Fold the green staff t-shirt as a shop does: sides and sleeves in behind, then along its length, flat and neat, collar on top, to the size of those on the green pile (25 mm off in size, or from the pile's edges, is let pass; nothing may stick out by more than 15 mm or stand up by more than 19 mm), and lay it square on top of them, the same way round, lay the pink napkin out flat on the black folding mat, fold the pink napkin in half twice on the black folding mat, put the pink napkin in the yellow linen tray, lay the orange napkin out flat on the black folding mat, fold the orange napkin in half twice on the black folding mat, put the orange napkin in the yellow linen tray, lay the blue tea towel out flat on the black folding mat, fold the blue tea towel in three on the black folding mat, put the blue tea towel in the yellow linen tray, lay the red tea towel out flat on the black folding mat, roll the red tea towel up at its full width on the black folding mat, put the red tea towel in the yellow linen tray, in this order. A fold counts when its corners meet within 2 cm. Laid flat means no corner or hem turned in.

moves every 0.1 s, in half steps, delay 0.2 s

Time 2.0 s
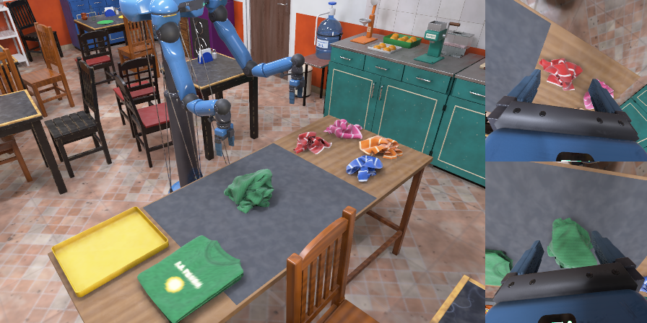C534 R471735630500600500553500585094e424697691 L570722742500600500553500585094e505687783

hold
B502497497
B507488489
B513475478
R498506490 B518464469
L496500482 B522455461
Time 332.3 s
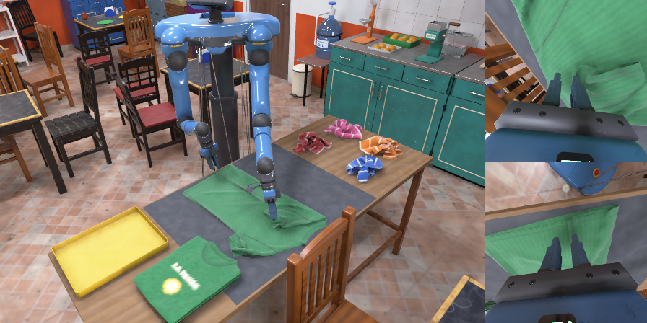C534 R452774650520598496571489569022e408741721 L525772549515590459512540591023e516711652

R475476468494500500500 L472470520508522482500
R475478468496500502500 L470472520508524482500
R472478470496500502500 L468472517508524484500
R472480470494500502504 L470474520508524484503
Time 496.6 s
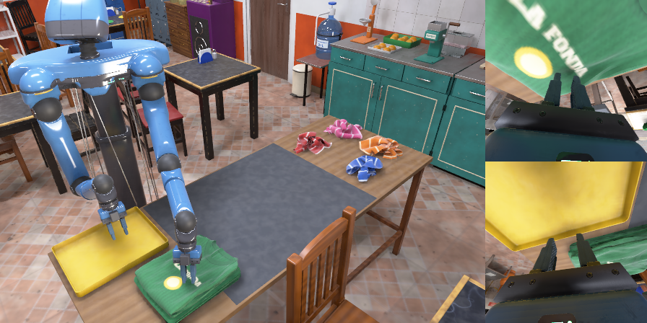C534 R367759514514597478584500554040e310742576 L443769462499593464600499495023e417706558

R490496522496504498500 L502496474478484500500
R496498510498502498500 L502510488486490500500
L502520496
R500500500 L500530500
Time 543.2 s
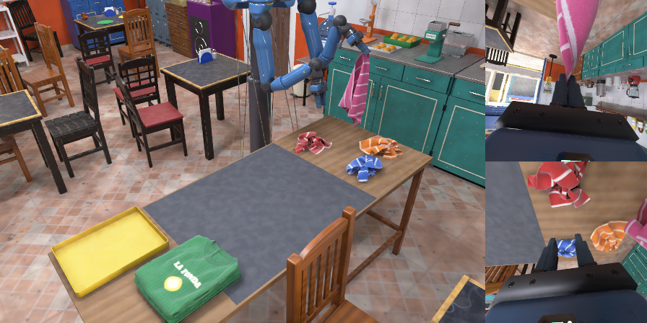C534 R602721716518597484567500574034e531704760 L667658749564562455557500582006e613694807

L525466454
L527470452498504498500
L525476456498506498495
L519482468498506498500
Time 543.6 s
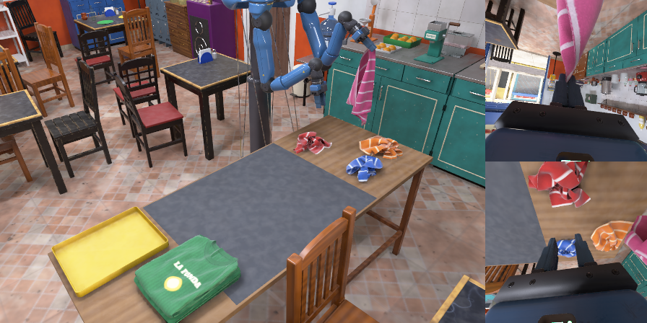C534 R602721716518597483567500574034e531704760 L672651739564560452560500580006e618688799

L512486480498506498500
L506490492
hold
hold
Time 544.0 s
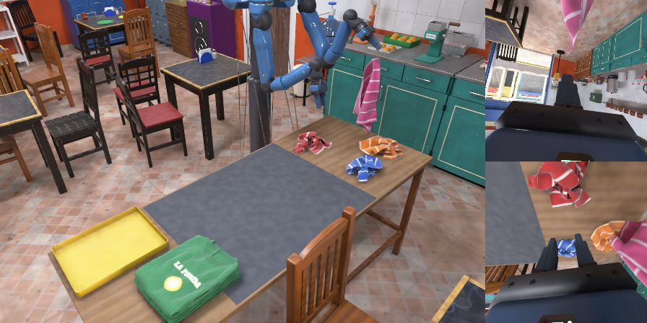C534 R602721716518597484567500574034e531704760 L676647733562559449564500577000e622684795

hold
hold
hold
R500500500 L500500500
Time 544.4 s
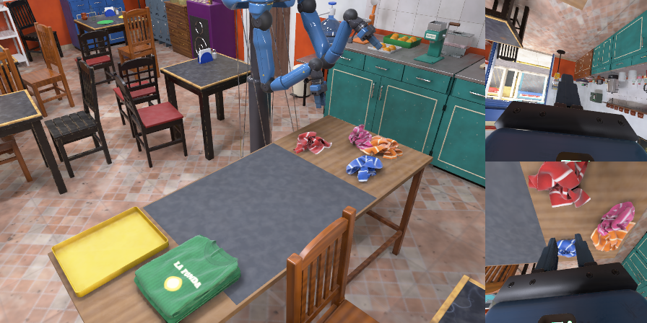C534 R602721716518597484567500574034e531704760 L676647733562559448564500577000e622683795

hold
hold
hold
B499497499
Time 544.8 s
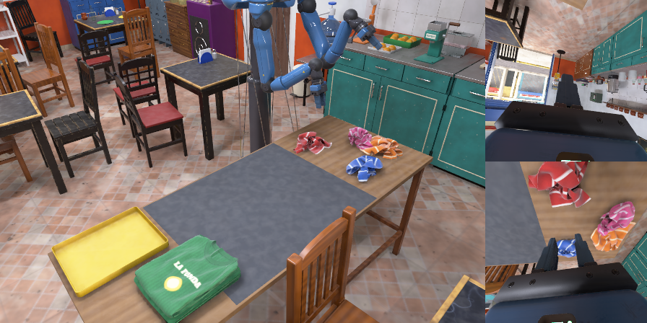C534 R602721716518597484567500574034e531704760 L676647733562559448564500577000e622683795

B497488494
B494477489
B492468485
B490461482
B489459481
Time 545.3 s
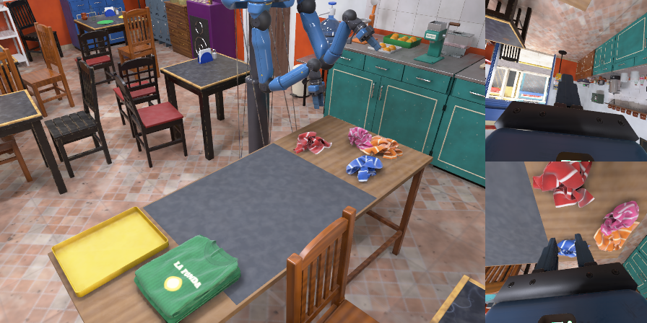C534 R597721713517597483568501573034e526704758 L672647729561559447565501576000e617683791

B490462482
B491468484
B494477489
B497488494
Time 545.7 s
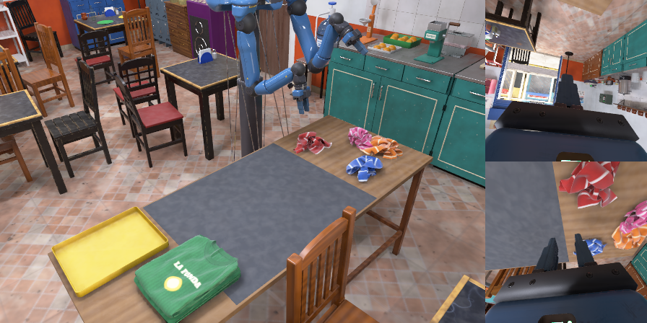C534 R573721698517597483572499569034e508704749 L649647710559559444569499572000e601683777

B499496498
B500496500
B501490500
B500484499
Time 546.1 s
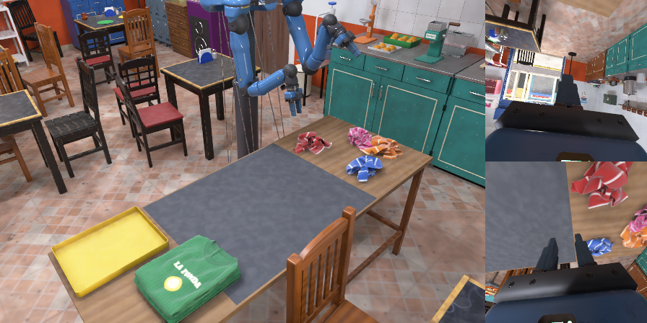C534 R565721695517597482574500567034e500704746 L641647704557559443571500571000e594683772

B500479498
B500474498
B500469499
B499466499
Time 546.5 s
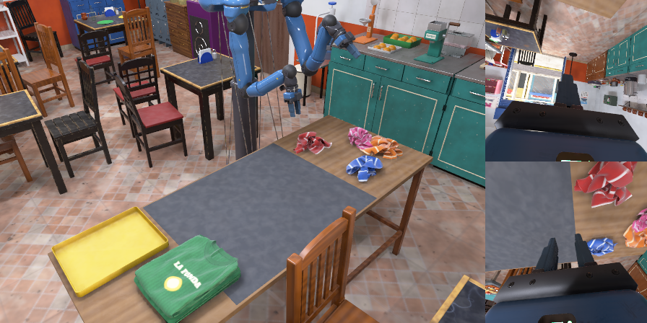C534 R562721691516597482574500567034e496704742 L638647701557559442571500570000e589683767

B500462498
B500458498
B500455498
B500451497
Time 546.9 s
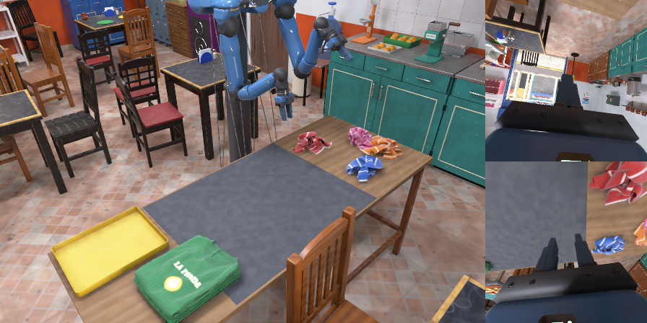C534 R550721680516597482574500567034e484704732 L626647689557559442571500570000e578683757

B500448497
B500446497
B500444497
B500442497
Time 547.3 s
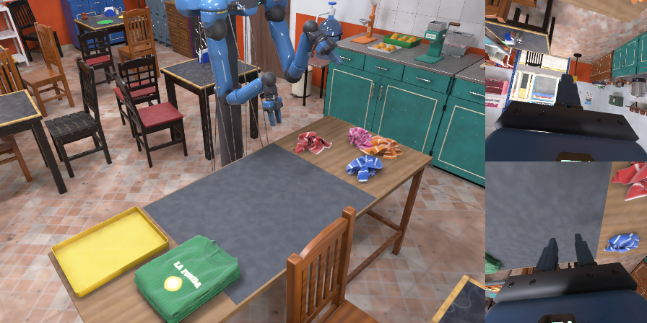C534 R533721665516597482575500566034e468704717 L609647674556559442572500569000e562683742

B499442497
B499442497
B500441497
B500441497
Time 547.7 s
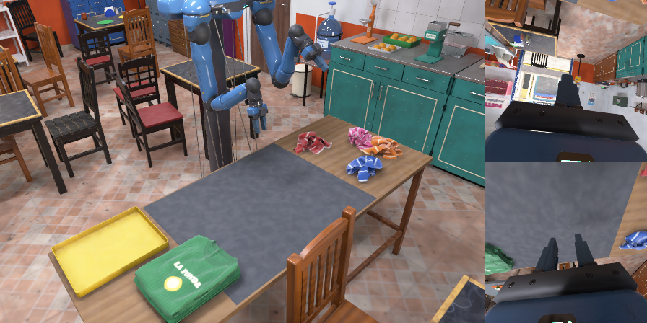C534 R513721648516597481575500566034e449704701 L589647656556559441573500569000e543683724

B500442497
B500443497
B500445497
B500447497
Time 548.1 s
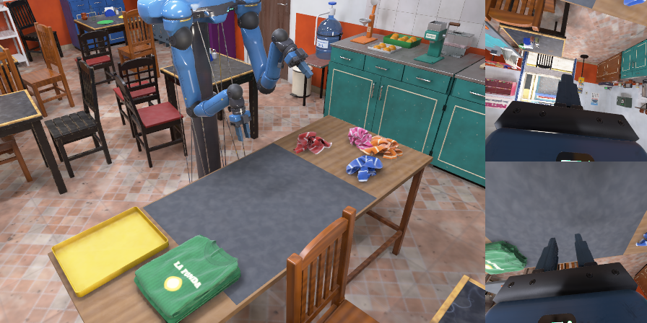C534 R492721630516597481576500565034e428704684 L568647637555559441573500568000e523683706

B500450497
B499452497
B499456498
B500460498
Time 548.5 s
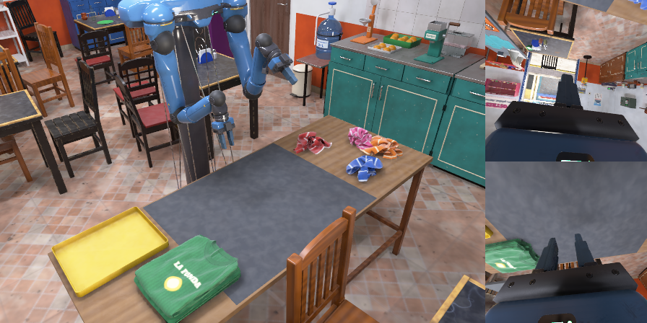C534 R473721614516597481577500564034e410704668 L549647621555559440574500567000e504683690

B500463498
B500467498
B500472499
B500477499
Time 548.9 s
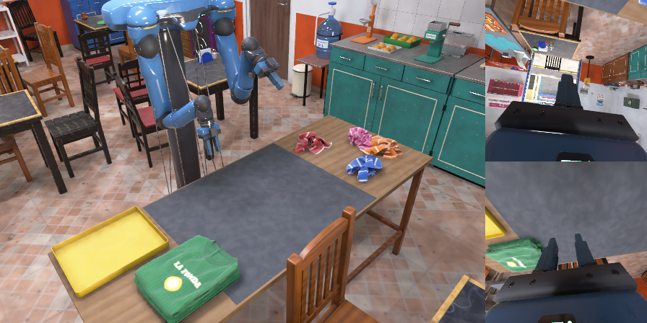C534 R458721602516597481577500564034e395704657 L534647608554559440574500567000e490683678

B500482499
B500487499
B500492499
hold
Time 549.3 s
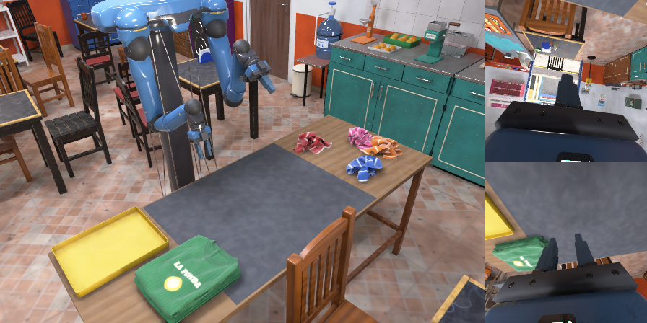C534 R449721595516597481577500563034e387704650 L526647601554559440575500567000e482683671

hold
hold
R508504502500492502500 L504508508506500506514
R514512500502486502500 L504520512514500512511
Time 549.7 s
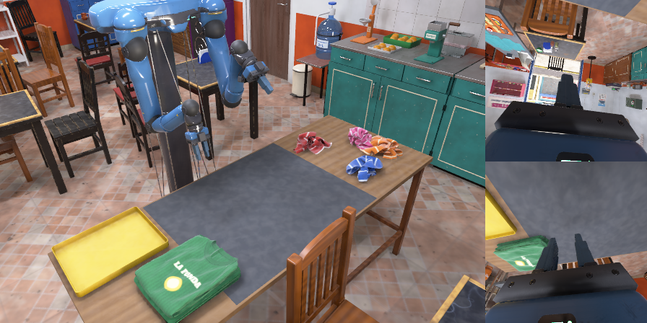C534 R448721594516597481577500563034e385704649 L524647599554559440575500567000e480683669

R524520498504484502500 L510534518516502514500
R534528497502484504500 L516546528516502514512
R546536497502482504500 L521562540516500514500
R554540497502482502506 L527572548516500514512
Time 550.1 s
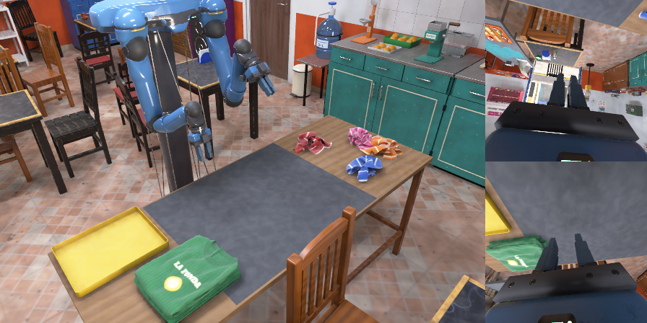C534 R451724594516597484572500570034e387704648 L526651602549567444575500566014e483682669

R558540497502484502500 L527580552516502514500
R558542499502484502500 L525586552516502514508
R556542499502484502500 L523592550516500512500
R552542497502484502500 L523594550516500512506
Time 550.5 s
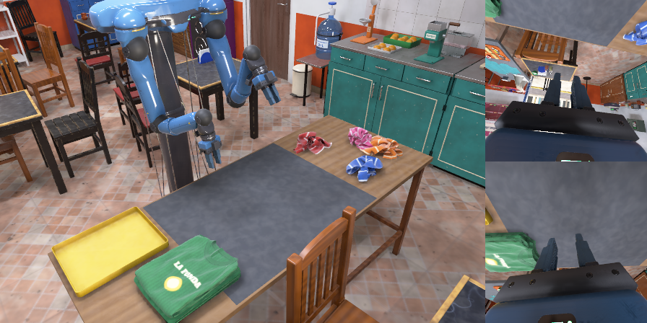C534 R463733593515598487562501578041e393703644 L531667612541578453576500565023e486688678

R544538497502482502500 L521592548516500514500
R538530497502482502500 L519590546516500514505
R528520498502484502500 L513584540516502514500
R518512500502486502500 L507578536516502514500
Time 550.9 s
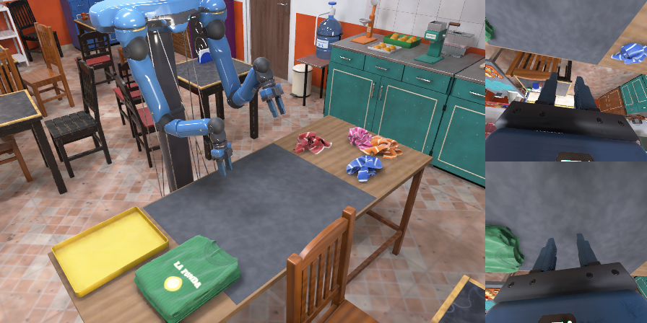C534 R474742592514599491552501586040e401700640 L536687623532587463576500565035e485694689

R508506500502490502500 L506576530514500510500
L506576524510500508500
L502582522510500508500
L502586524510500508500
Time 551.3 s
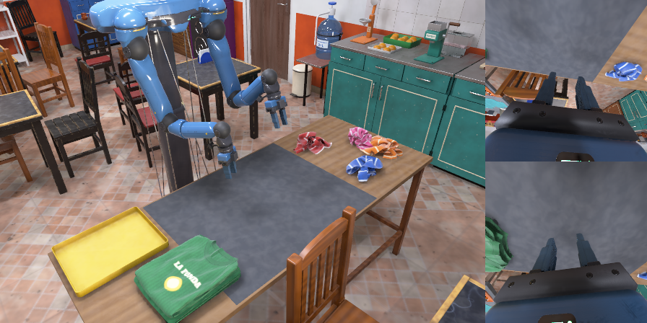C534 R479746592512599494542500591040e405699638 L539706631523593473576500564040e483697696

L502586526510500508500
L502582526510500508500
L502574522510500508500
L502562518508500506500
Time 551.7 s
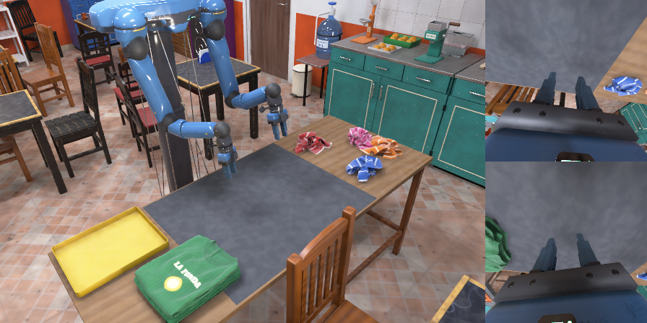C534 R478745592512599494542500591040e405699638 L540725636517597480577500564040e480700702

L500546512508500506500
L498528508510500508500
L500512504
hold
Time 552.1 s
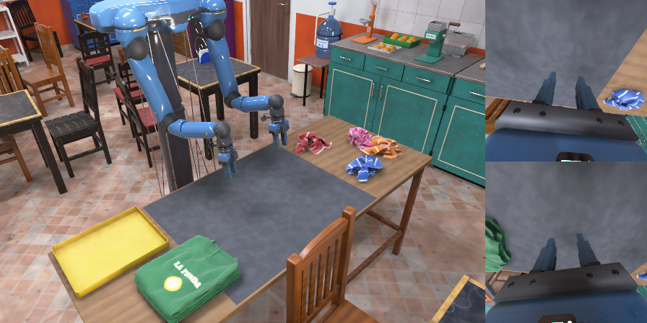C534 R479745592512599494542500591040e405699638 L540739640511599487577500564040e480700704

hold
hold
hold
hold
R500500498 L498498498
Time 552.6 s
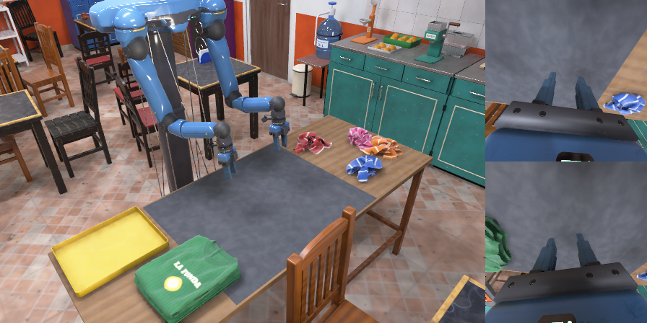C534 R479745592512599494542500591040e405699638 L540740640509599490577500564040e481700703

hold
hold
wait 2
B500503500
B500508500
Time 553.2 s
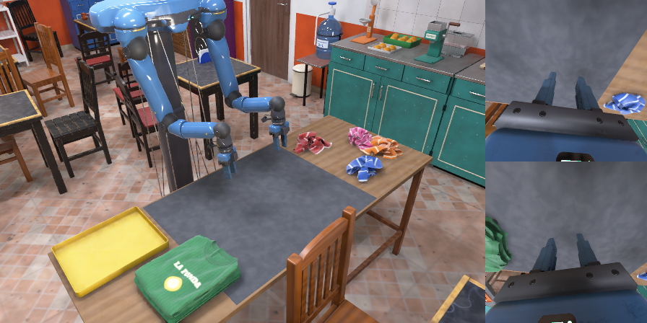C534 R479746591512599494542500591040e405699638 L540740640509599490577500564040e481700703

B500513500
B500517500
B500521500
B500526500
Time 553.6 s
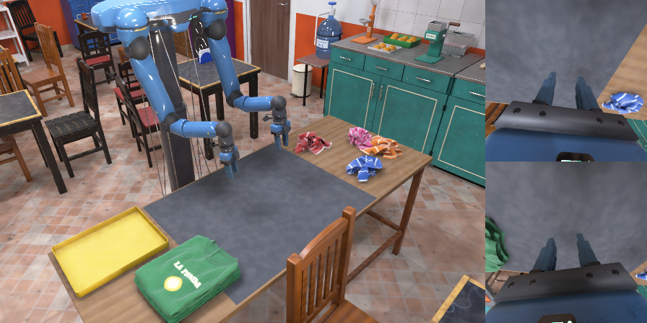C534 R481746594513599494542500591040e407699640 L542740642509599490577500564040e483700705

B500529500
B501532500
B501536500
B500540500
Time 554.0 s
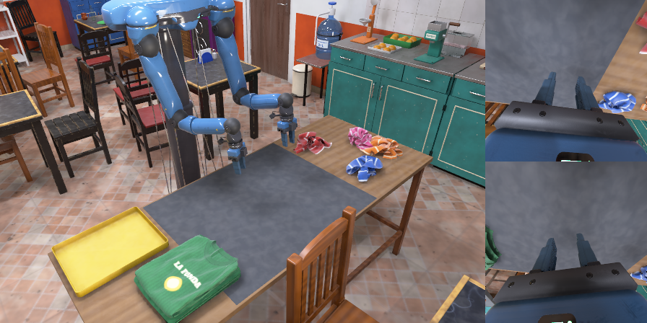C534 R491746602512599494542500591040e415699647 L552740650509599490577500564040e491700712

B500543500
B500546500
B500549501
B500551501
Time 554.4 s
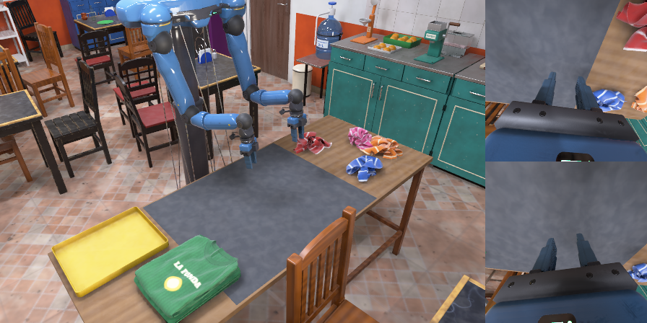C534 R505746613512599494542500591040e429699658 L566740662509599490577500564040e505700723

B501554500
B501556500
B500557500
B500559500
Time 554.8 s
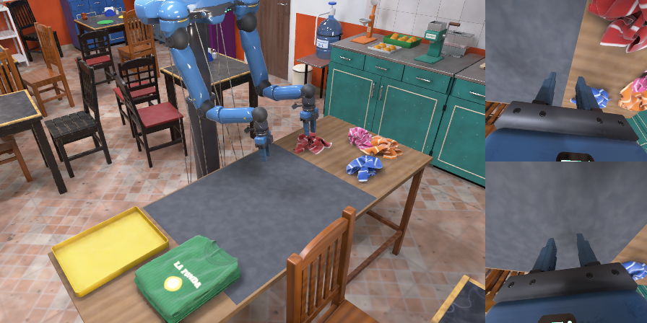C534 R523745628513599494542500591040e447699672 L584740677509599490577500564040e522700737

B501561500
B501562500
B500562500
B500562500
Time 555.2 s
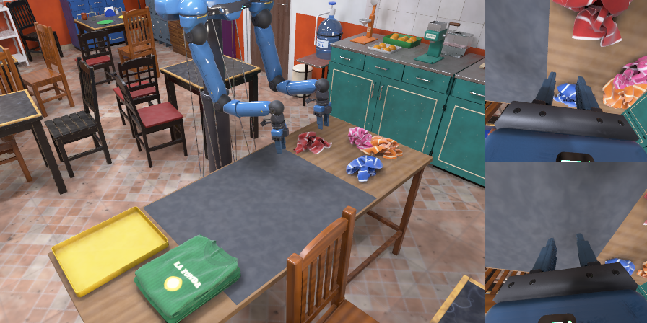C534 R543745645512599494542500591040e467699689 L605740693509599490576500564040e543700754

B500562500
B500562501
B501562501
B501561500
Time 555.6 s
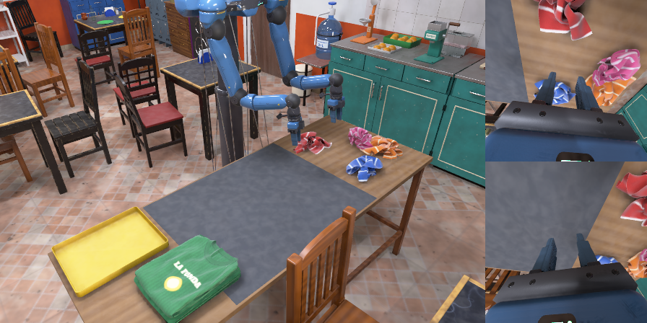C534 R565746662512599494542500591040e488699706 L626740711509599490576500564040e564700771

B500560500
B500558500
B501556500
B501555500
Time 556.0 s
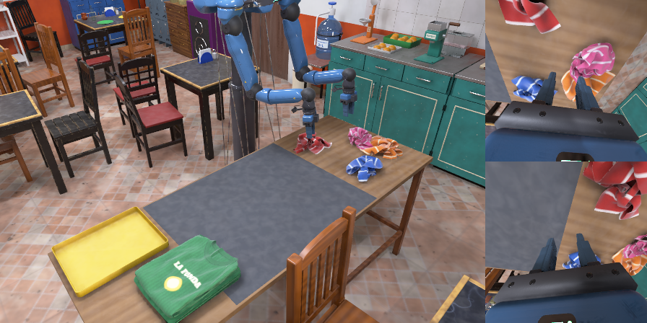C534 R586746680512599494542500591040e509699724 L647740729509599490576500565040e585700789

B500552500
B500550500
B500547500
B500544500
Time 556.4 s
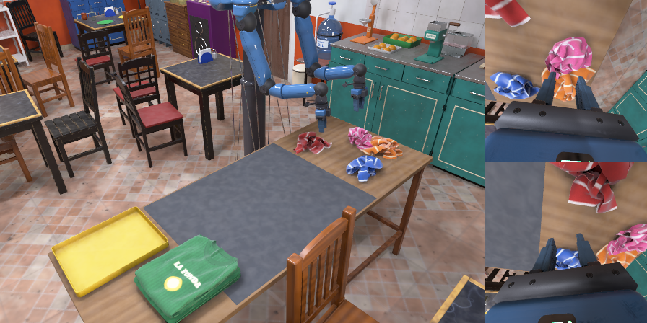C534 R604746695512599494542500591040e528699739 L665740744509599490576500565040e604700804

B500541501
B501538500
B501534500
B500530500
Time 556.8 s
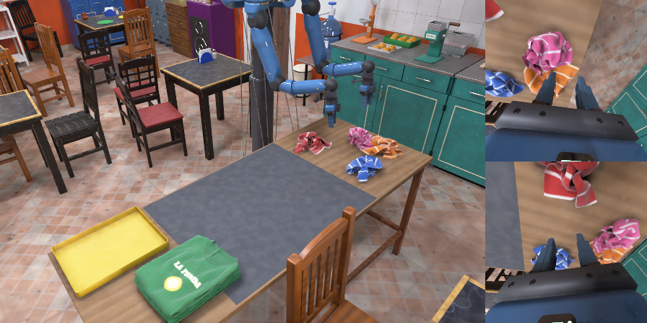C534 R619745707512599494542500591040e544699752 L680740756509599489576500565040e619700817

B500527500
B500523500
B500519500
B500514500
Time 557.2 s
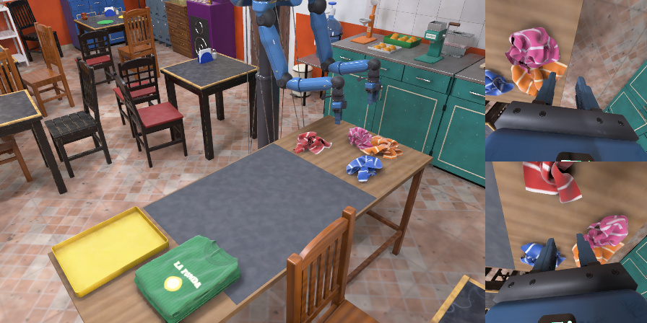C534 R630746715512599494542500591040e554699761 L691740764509599489576500565040e630700826

B500510500
B500506500
hold
hold
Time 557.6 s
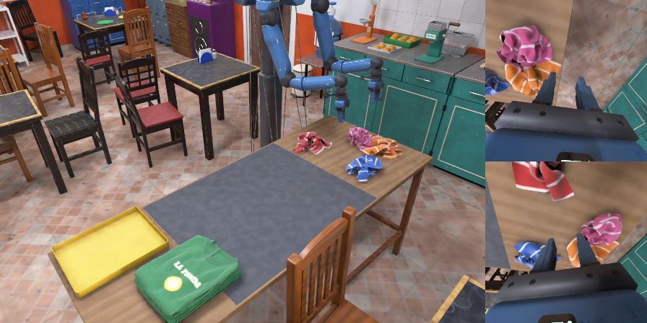C534 R634746719512599494542500591040e559699765 L695740768509599489576500565040e635700830

R494498498 L494500498502514500500
R490498498500502500500 L492502496502526500500
R484498494500504500500 L488506494502530500500
R478498492500504500500 L482510492502532500504
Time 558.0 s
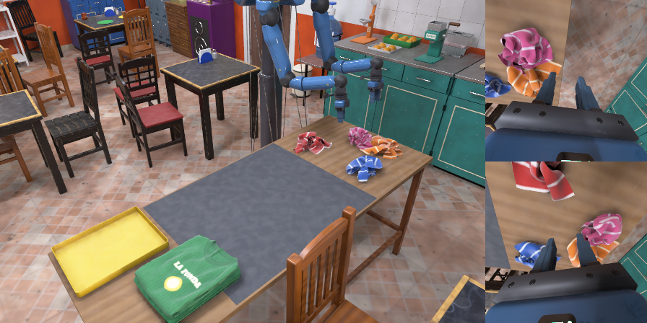C534 R633745719512599494542500591040e560699765 L694741768508599490581500559040e636700830

R470498490 L476512488502532500500
R464496487500502500500 L472514486502530502500
R460494485500504500500 L470516484502530502500
R460496485500504500500 L468518483502532500500
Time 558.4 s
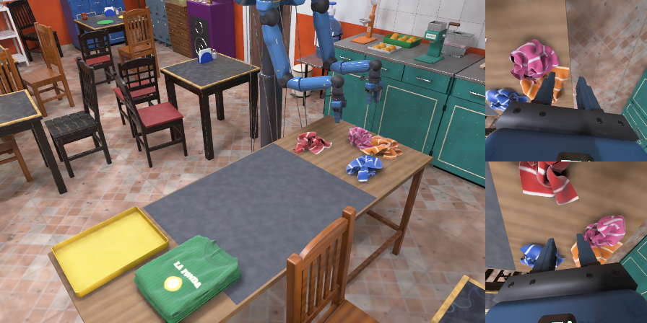C534 R628745717512599494544500590040e557700766 L690743766505599490592499538044e635700830

R460496485 L466520481502532500500
R462494485500502500500 L466522481502530500506
R462494487500504500500 L466522479502530500500
R464496487 L466522479502530500500
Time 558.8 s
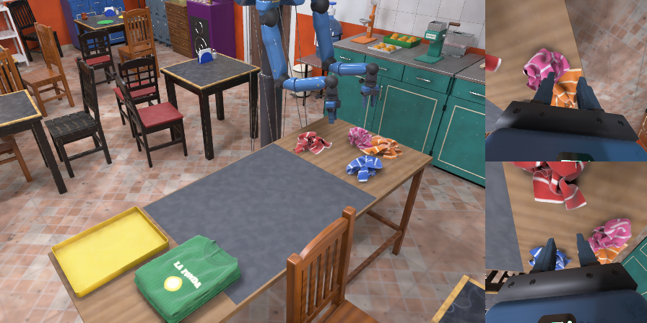C534 R619744714513599494546500589040e552701767 L683747761502600491599499515050e633700829

R468498487500502500500 L466522479502530502500
R474498492500504500500 L466522479502532502500
R482496494 L468520479502532500500
R488498494500502502500 L472520482502530500500
